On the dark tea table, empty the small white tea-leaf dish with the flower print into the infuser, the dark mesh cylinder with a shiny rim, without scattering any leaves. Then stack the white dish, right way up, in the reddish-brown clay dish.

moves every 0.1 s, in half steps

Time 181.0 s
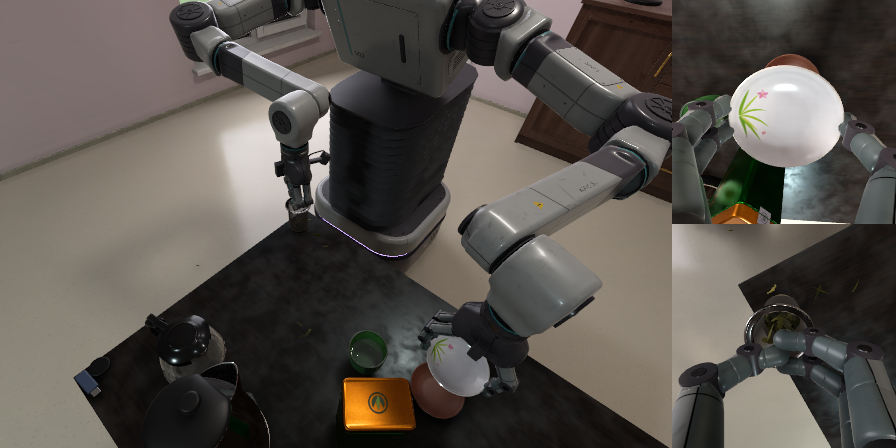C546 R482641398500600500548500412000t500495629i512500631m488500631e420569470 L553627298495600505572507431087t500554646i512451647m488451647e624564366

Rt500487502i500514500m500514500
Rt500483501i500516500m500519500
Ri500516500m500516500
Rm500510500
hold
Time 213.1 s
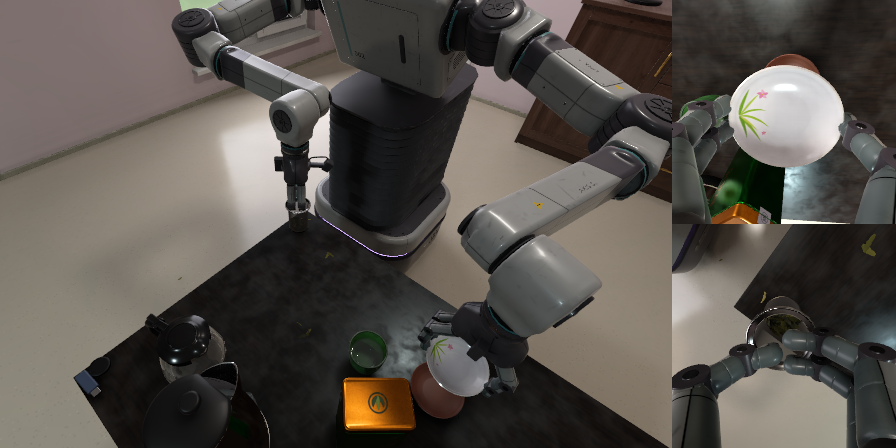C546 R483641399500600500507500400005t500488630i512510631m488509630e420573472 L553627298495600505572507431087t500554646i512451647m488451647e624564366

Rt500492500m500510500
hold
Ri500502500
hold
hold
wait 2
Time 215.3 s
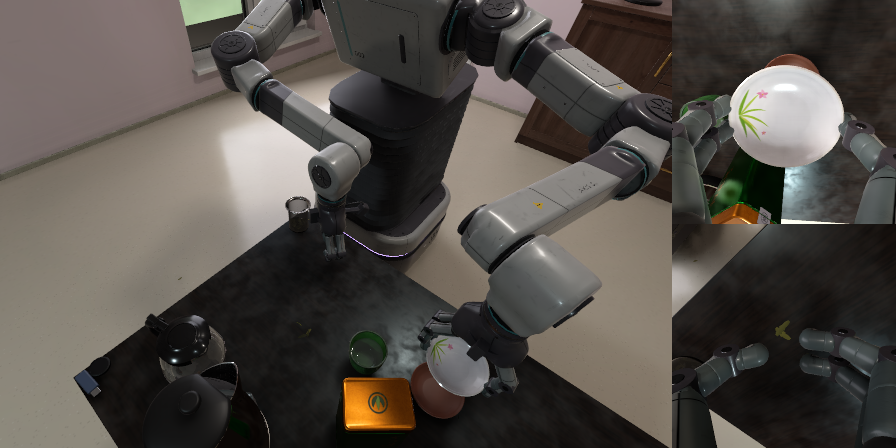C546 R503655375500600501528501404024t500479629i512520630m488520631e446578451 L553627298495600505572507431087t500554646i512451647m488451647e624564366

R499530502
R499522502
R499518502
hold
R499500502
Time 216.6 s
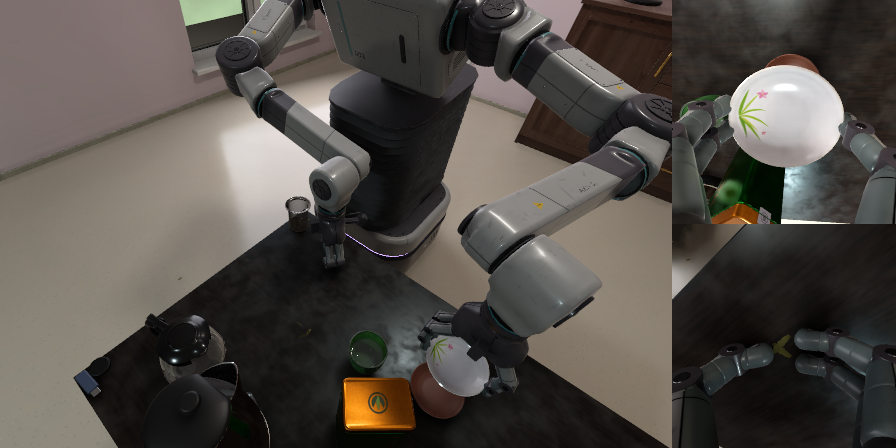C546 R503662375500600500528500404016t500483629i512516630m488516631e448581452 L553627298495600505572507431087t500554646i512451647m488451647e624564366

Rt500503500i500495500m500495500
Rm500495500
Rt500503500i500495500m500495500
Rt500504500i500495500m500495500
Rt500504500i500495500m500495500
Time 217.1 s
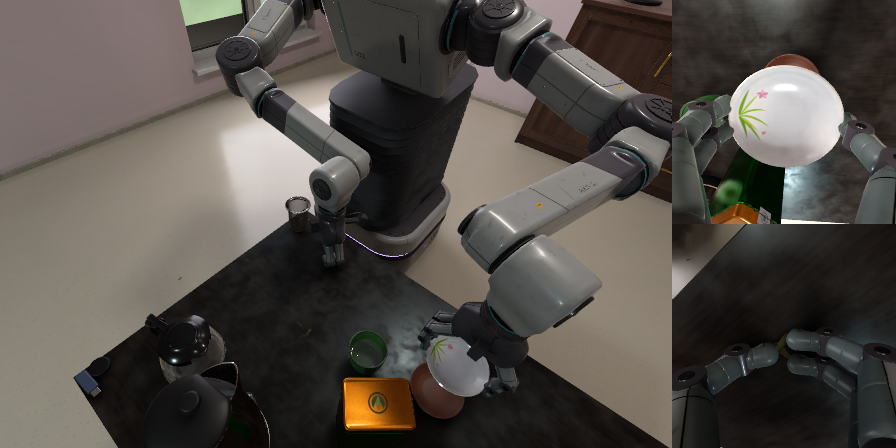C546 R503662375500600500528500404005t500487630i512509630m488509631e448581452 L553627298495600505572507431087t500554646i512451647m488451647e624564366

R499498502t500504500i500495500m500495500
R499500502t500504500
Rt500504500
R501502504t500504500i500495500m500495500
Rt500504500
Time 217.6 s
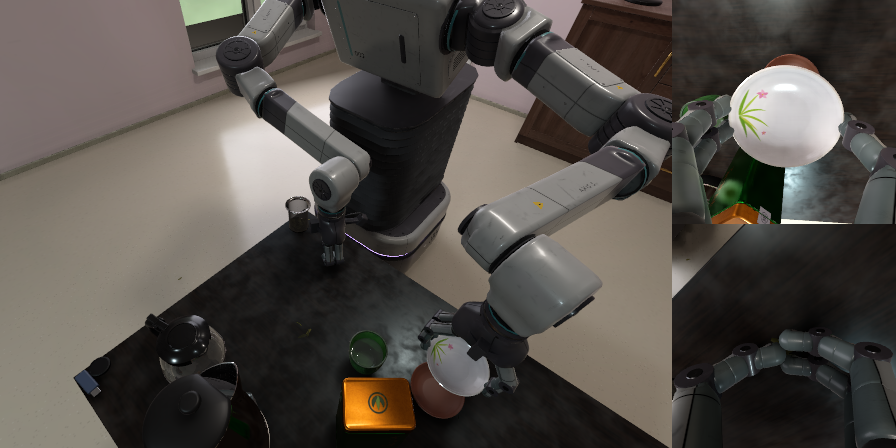C546 R503662375500600500528500404000t500493629i512504630m488504630e448581452 L553627298495600505572507431087t500554646i512451647m488451647e624564366

R501500504t500504500
Rt500504500
Rt500504500
R499500502t500501499i500498499m500498499
R499500502t500502498i500497499m500497498
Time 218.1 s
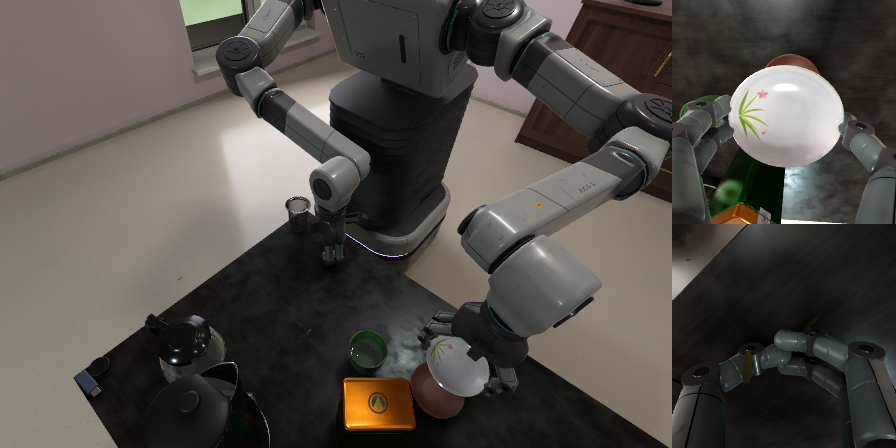C546 R503662375500600500528500404000t500497629i512501630m488501631e448581452 L553627298495600505572507431087t500554646i512451647m488451647e623564366

R499498502
Rm500497499
hold
hold
hold
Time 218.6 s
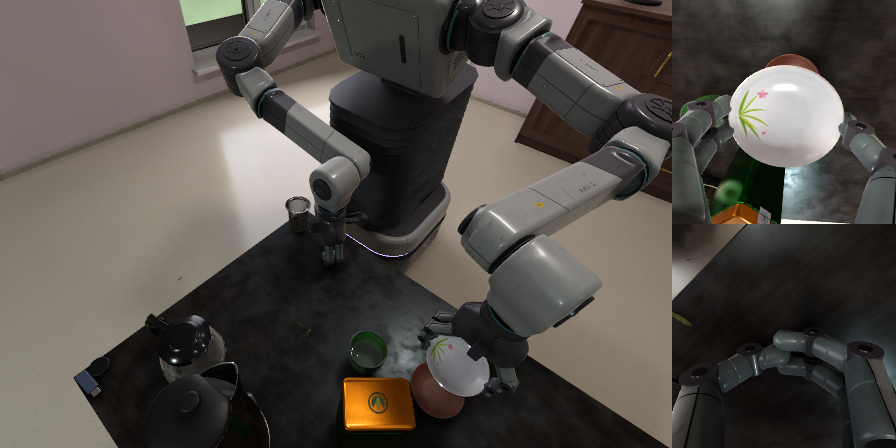C546 R503662375500600500528500404000t500496629i512500630m488501631e448581452 L553627298495600505572507431087t500554646i512451647m488451647e624564366

R499488504
R499480504501500498500t500499500i500504500m500503500
R499474504
R499472504i500503500
R501468503t500503499i500495499m500495499
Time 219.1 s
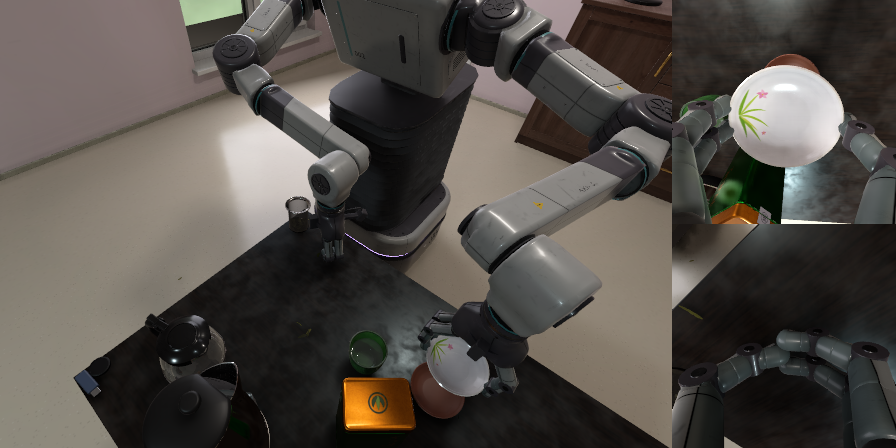C546 R503658375500600500528500404000t500496629i512503630m488503630e446580452 L553627298495600505572507431087t500554646i512451647m488451647e624564366

R502464501t500503499i500495499m500495499
R501460503
R499452502t500499500i500503500m500503500
R499444502t500499500
R499436502e494470494
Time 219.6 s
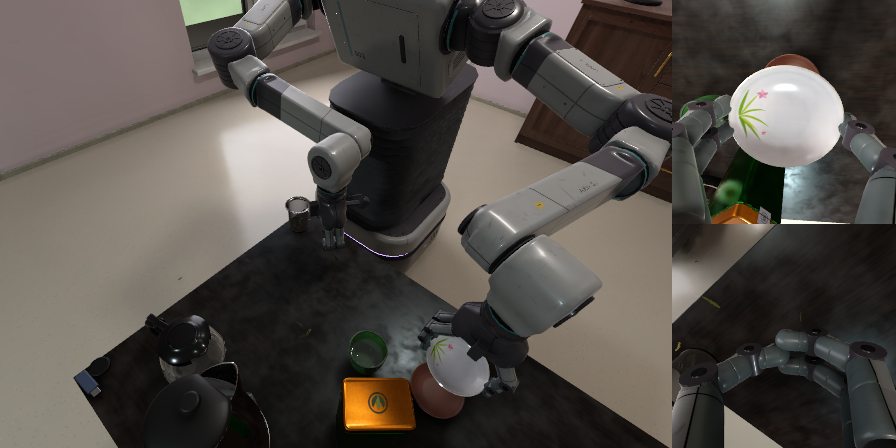C546 R503648375500600500528500404000t500495629i512503631m488503631e444576452 L553627298495600505572507431087t500554646i512451647m488451647e624564366

R495434507t500501500i500501500m500500499
R489438513i500499499
R477456530t500501499
R465478545
R456494552
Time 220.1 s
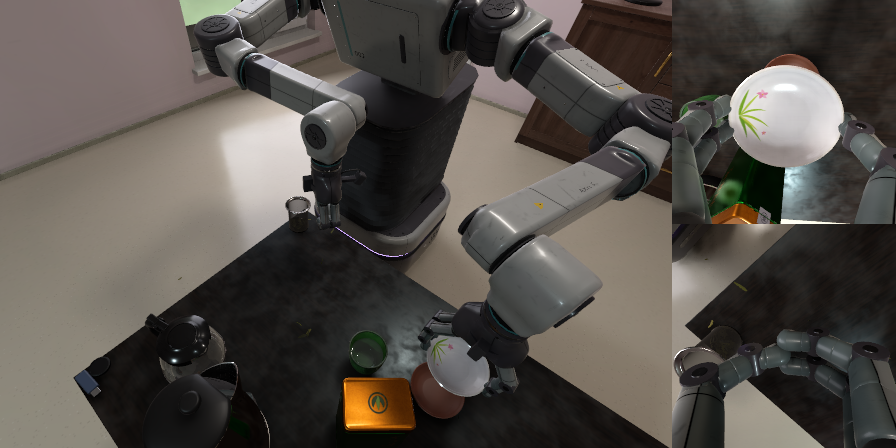C546 R498636380500600500528500404000t500496629i512503630m488503630e436570455 L553627298495600505572507431087t500554646i512451647m488451647e624564366

R455496554e450498539
R455498554
R454498556
R455500554
R458504553
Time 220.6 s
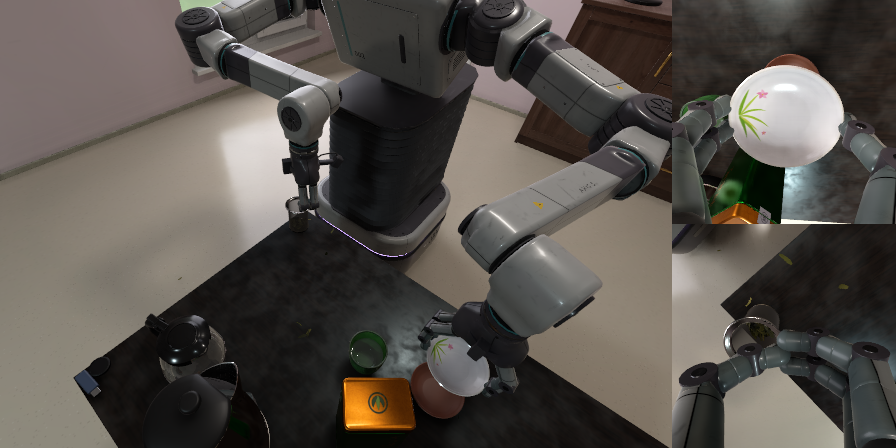C546 R487636393501600500528499404000t500496628i512503630m488503630e423570467 L553627298495600505572507431087t500554646i512451647m488451647e624564366

R469518538
R484528520
R495522507
R499506504
hold
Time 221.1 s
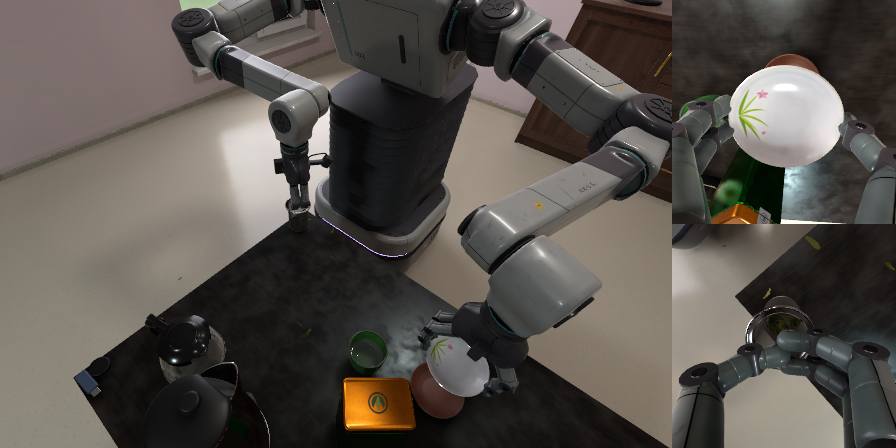C546 R483641398501600500528500404000t500496628i512503630m488503630e420573472 L553628298495600505572507431087t500554646i512451647m488451647e624564366

hold
hold
hold
hold
hold
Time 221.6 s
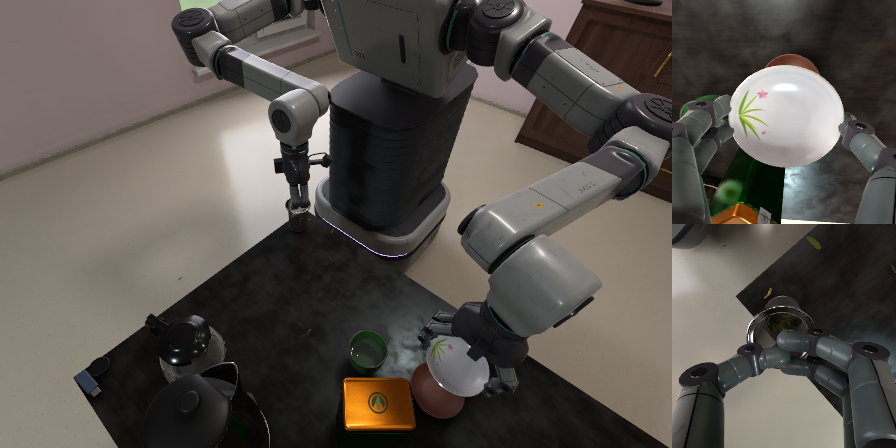C546 R482641399501600500528500404000t500496628i512503630m488503630e420573472 L553627298495600505572507431087t500554646i512451647m488451647e624564366

hold
hold
hold
hold
hold
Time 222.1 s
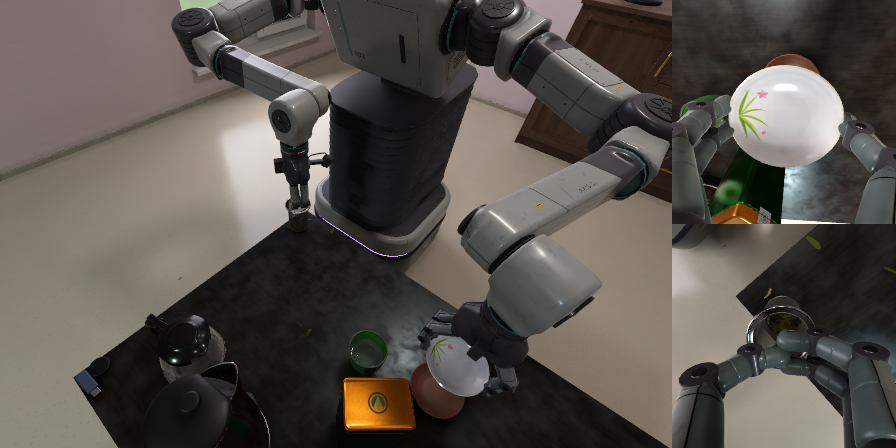C546 R483641399501600500528500404000t500496628i512503630m488503630e420573472 L553627298495600505572507431087t500554646i512451647m488451647e624564366

hold
hold
hold
hold
hold
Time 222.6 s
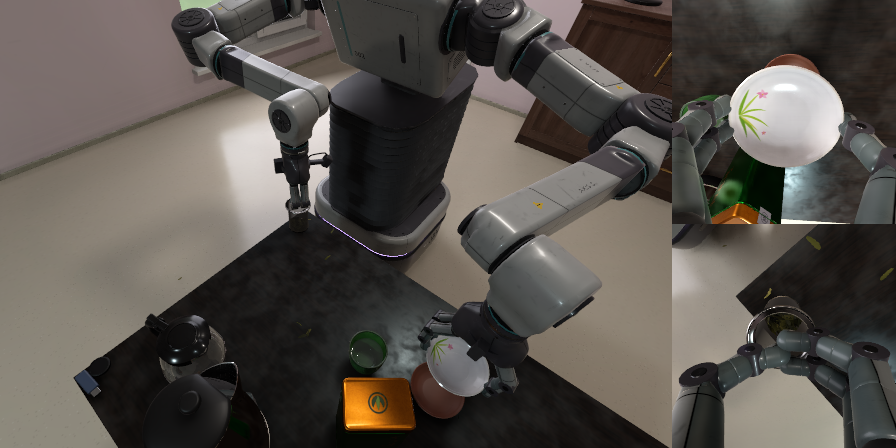C546 R483641399501600500528500404000t500496628i512503630m488503630e420573472 L553627298495600505572507431087t500554646i512451647m488451647e624564366

hold
hold
hold
hold
hold
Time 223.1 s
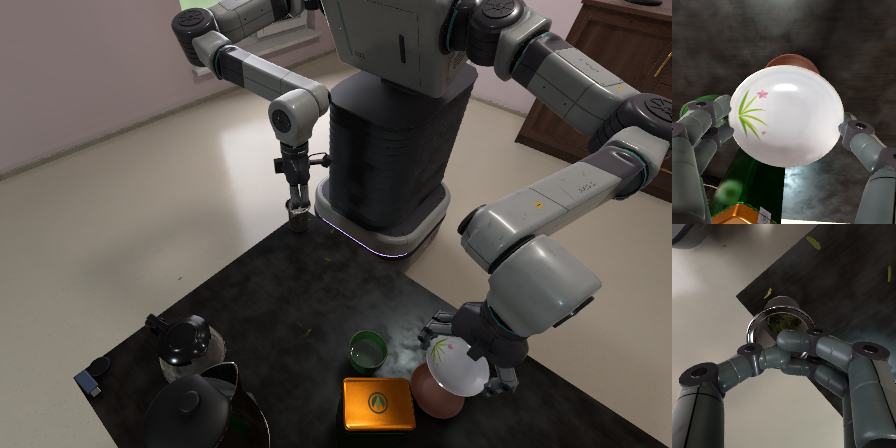C546 R483641399501600500528500404000t500496628i512503630m488503630e420573472 L553627298495600505572507431087t500554646i512451647m488451647e624564366

hold
hold
hold
Ri500501500
Rt500495500i500505500m500505500
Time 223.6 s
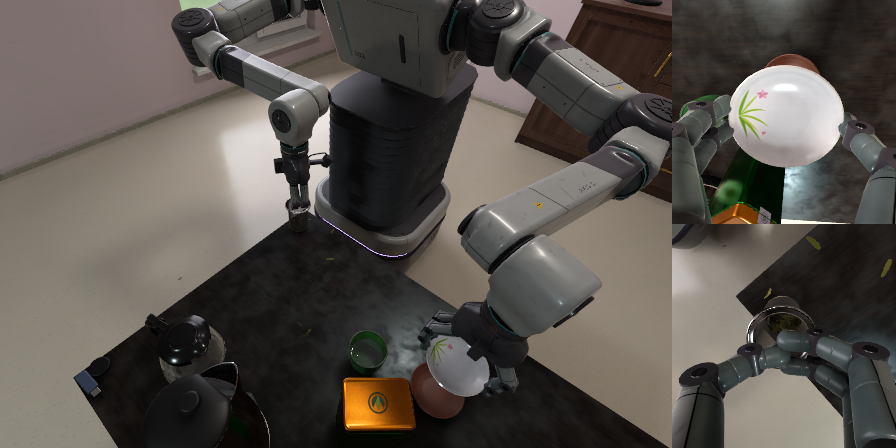C546 R483641399501600500528500404000t500496628i512503630m488503630e420573472 L553627298495600505572507431087t500554646i512451647m488451647e624564366

Rt500489502i500511501m500511501
Rt500486503i500513501m500513501
Rt500490501
Rm500506500
Rt500498499
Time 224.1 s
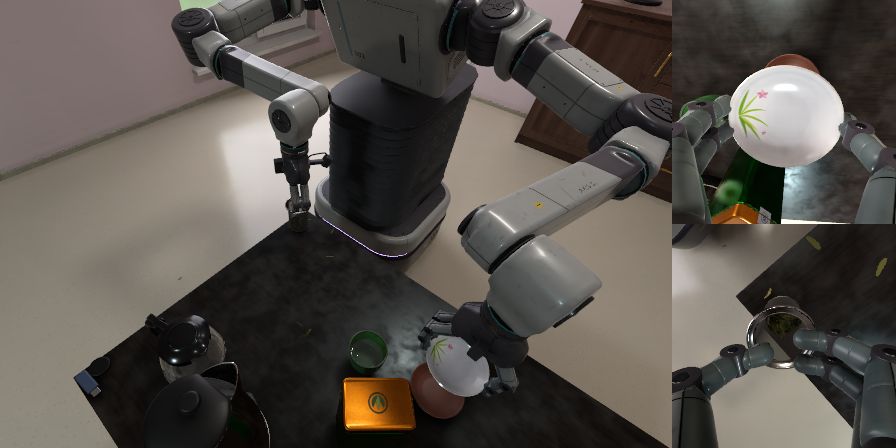C546 R483641399501600500528500404016t500483630i512516631m488516631e420573472 L553627298495600505572507431087t500554646i512451647m488451647e624564366

hold
hold
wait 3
R514488484500508500500t500501500i500499500m500498500e516494478
R530482464500516500500e532492458
R544480450499522502500
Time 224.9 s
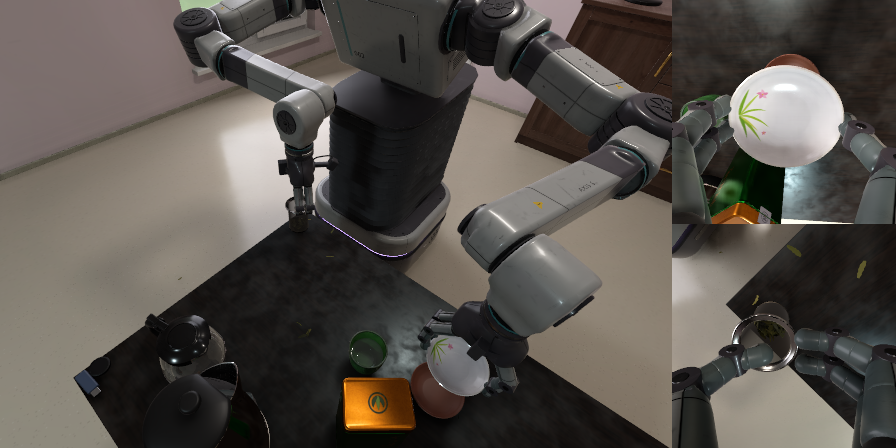C546 R486639394500600500521500402016t500483629i512516631m488516631e422571468 L553627298495600505572507431087t500554646i512451647m488451647e624564366

R546486449499524502500
R549488445498526499500
R549492445498526499500
R550494444500524500500
R547498447499520502500
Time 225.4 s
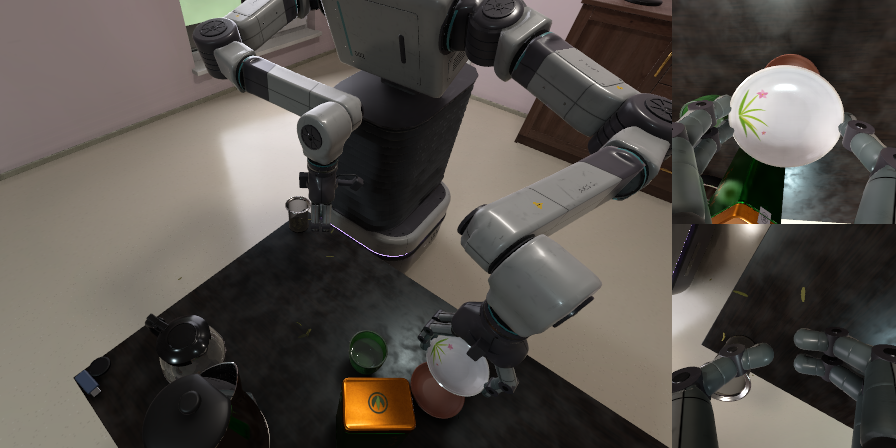C546 R499637379500600501499501400016t500483629i512516631m488515631e437573455 L553627298495600505572507431087t500554646i512451647m488451647e624564366

R539518457498512499500e557506465
R527544472e546514478
R511560487e531526490
R503568497e522534497
R499564502e517532500
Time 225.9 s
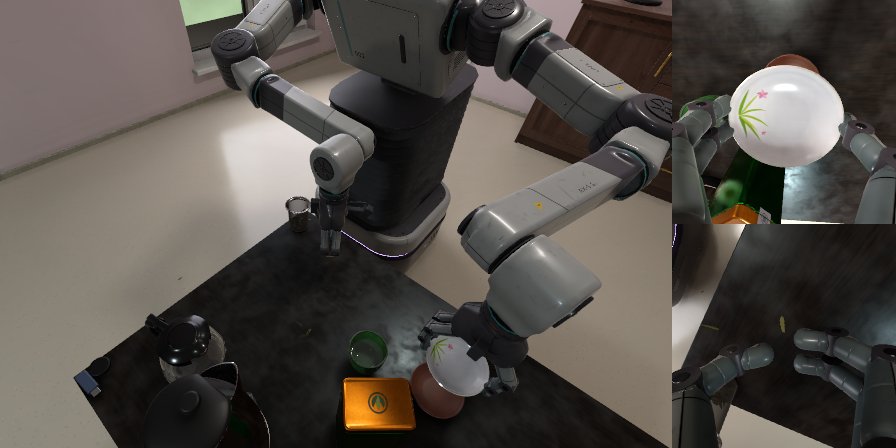C546 R504651374500600501496501400016t500483629i512516631m488515631e447577451 L553628298495600505572507431087t500554646i512451647m488451647e624564366

R499556502
R499542502
R501532504
R499522502
R501518503
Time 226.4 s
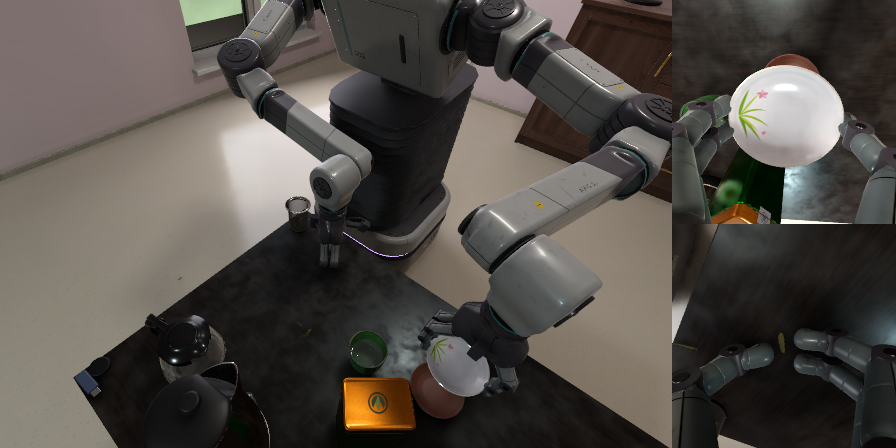C546 R504661374500600500496500400016t500483629i512516631m488515631e449582451 L553627298495600505572507431087t500554646i512451647m488451647e624564366

hold
hold
R499496502
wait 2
R499498502
Rt500502500i500497500m500497500
R499498502t500504500i500495500m500495500
Rt500504500i500495500m500495500
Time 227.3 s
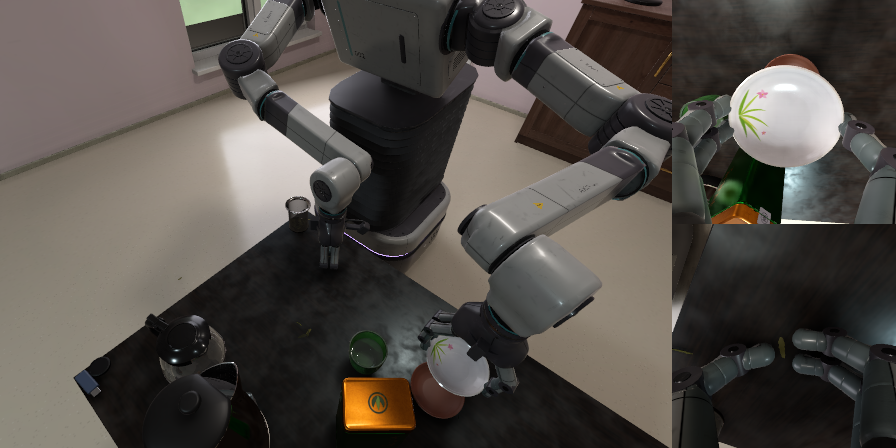C546 R504662374500600500496500400012t500485629i512514631m488513631e449583452 L553627298495600505572507431087t500554646i512451647m488451647e624564366

Rt500504500i500495500m500495500
Rt500504500i500495500m500495500
Ri500495500m500495500
Rt500504500i500495500m500495500
R501498503t500504500i500496500
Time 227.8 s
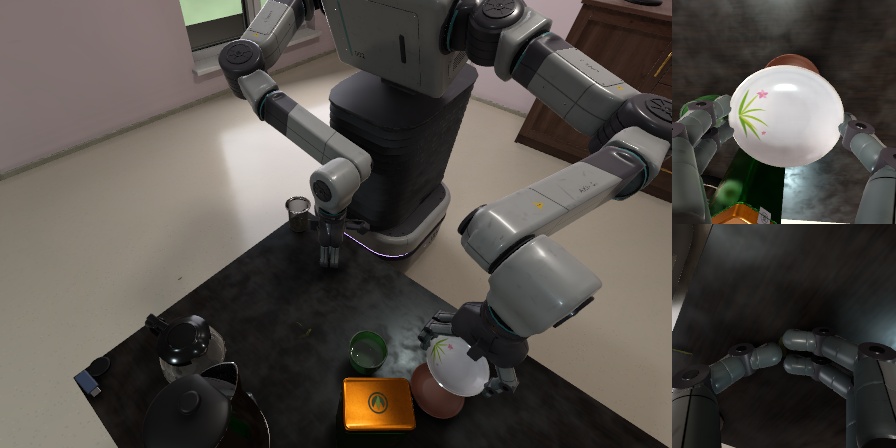C546 R504662374500600500496500400000t500490630i512507631m488506631e450583452 L553627298495600505572507431087t500554646i512451647m488451647e624564366

R499500502t500504500
R499500502t500500499i500499499m500499499
R499502502t500502498i500497498m500497498
hold
Rm500497499
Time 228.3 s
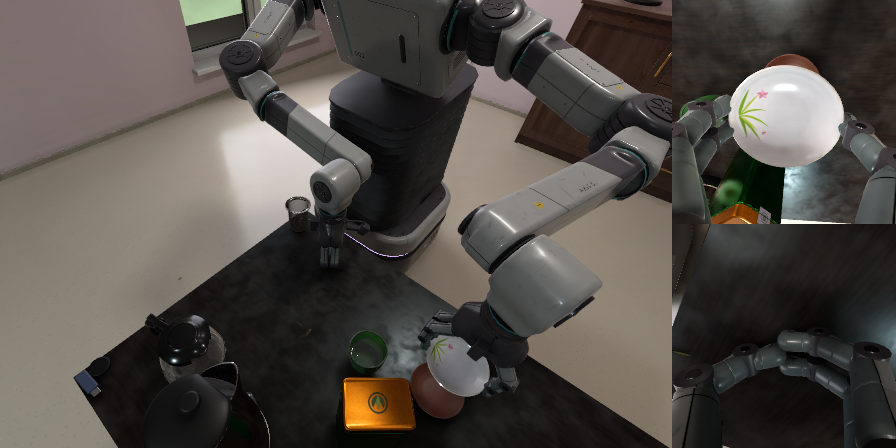C546 R504662373500600500496500400000t500493628i512503629m488503629e450583452 L553627298495600505572507431087t500554646i512451647m488451647e624564366

R501498504i500498500m500498500
hold
hold
hold
hold
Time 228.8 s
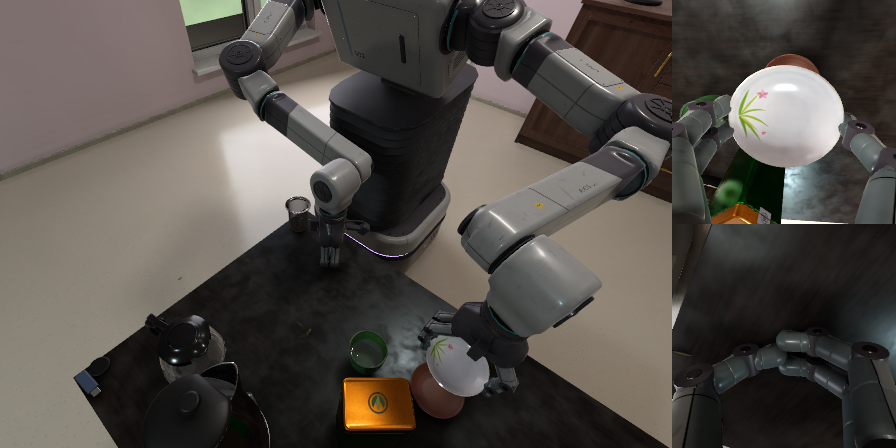C546 R504662374500600500496500400000t500493628i512503630m488502630e450583452 L553627298495600505572507431087t500554646i512451647m488451647e623564366

R499488504
R499480504
R499472502499500502500
R499470502t500502499
R499466502
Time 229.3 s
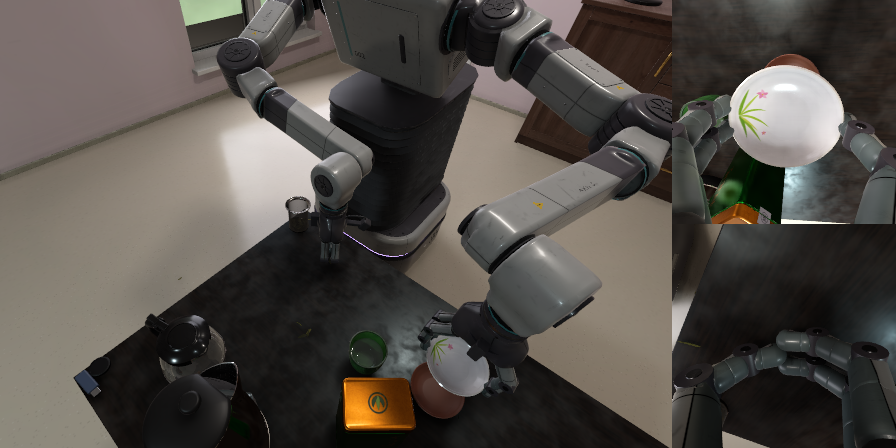C546 R504658374499600500496500400000t500493628i512503630m488502630e449581451 L553627298495600505572507431087t500554646i512451647m488451647e624564366

R499464502
R501458503
R499452502
R499444502e494474494
R499436504
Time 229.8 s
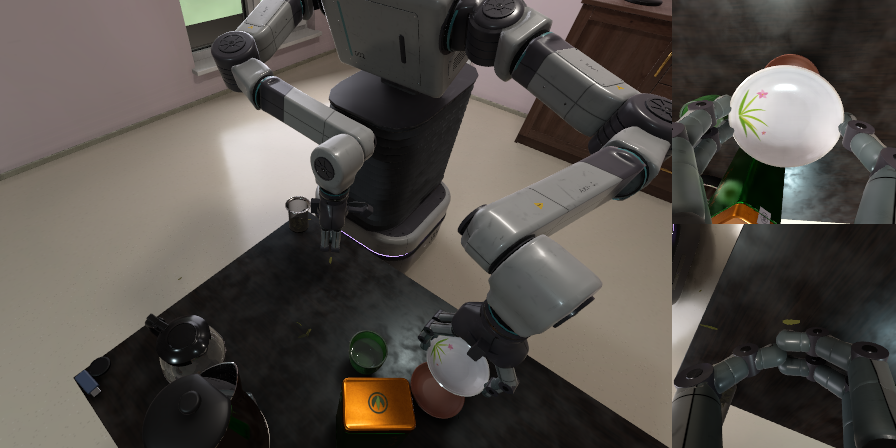C546 R504647374499600500496500400000t500493628i512503630m488502630e446577451 L553627298495600505572507431087t500554646i512451647m488451647e624564366

R495432509
R488438517
R474458531
R462482546
R454494556e446500538
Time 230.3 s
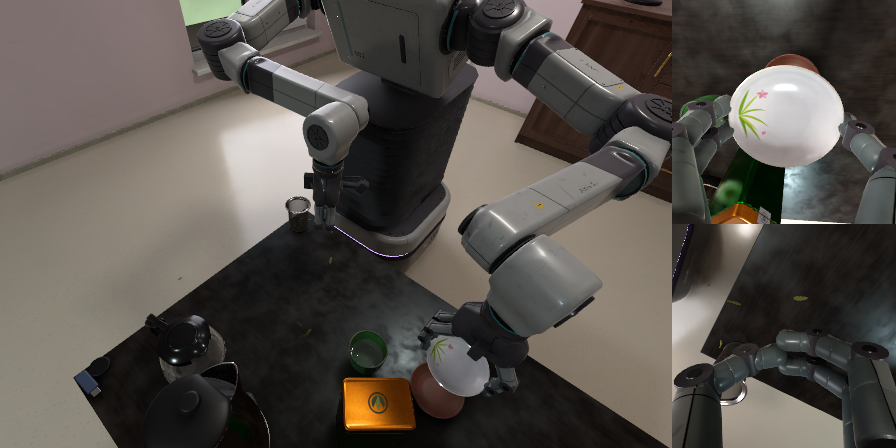C546 R499636379499600500496500400000t500493628i512503630m488502630e438573454 L553627298495600505572507431087t500554646i512451647m488451647e624564366

R452498557
R454496556
R454498556
R454500556
R458504553
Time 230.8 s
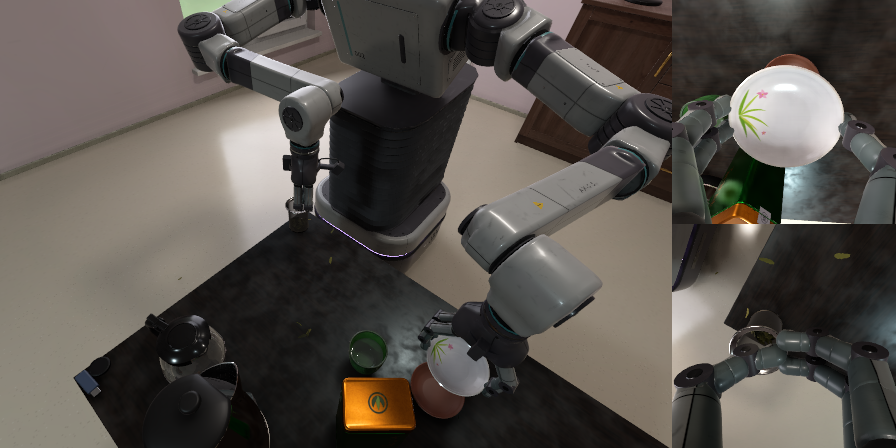C546 R487636393499600499496499400000t500493628i512503630m488502630e424573467 L553627298495600505572507431087t500554646i512451647m488451647e624564366

R469516540e473504533
R484528522
R495522509
hold
hold
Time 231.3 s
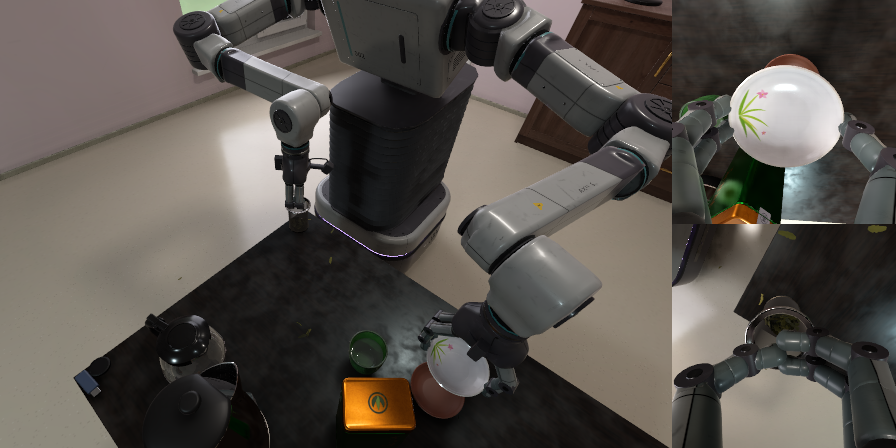C546 R482641398499600500496500400000t500493628i512503630m488502630e420574472 L553627298495600505572507431087t500554646i512451647m488451647e624564366

R499496502
Rm500499499
Rt500498500i500503500m500503500
Rt500492502i500510501m500510501
Rt500488503i500515501m500515501
Rt500489501m500513501
hold
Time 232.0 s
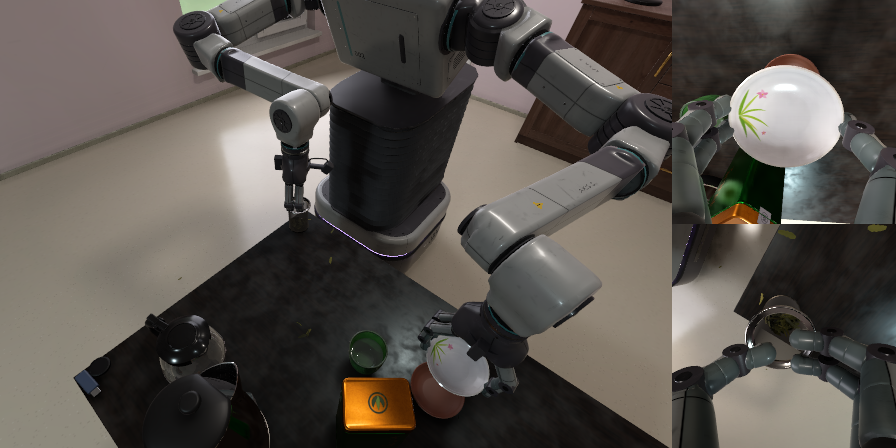C546 R482641398499600500496500400014t500483631i512515631m488515631e420574472 L553627298495600505572507431087t500554646i512451647m488451647e624564366

Ri500504500
hold
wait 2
R499494502
R499482502
R497464503
